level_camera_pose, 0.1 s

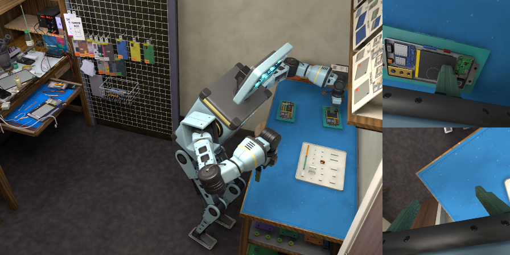R 337 1273 1188, 0 100 0, 61 0 79, 110. L 882 1440 1857, 0 100 0, 23 0 97, 0. Base. Camera 2329, 0 65 76, 100 0 0
R584818547500600500561500579110 L721860714500600500523500597000 B500500500

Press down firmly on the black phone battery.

R585818547500600500561500579110
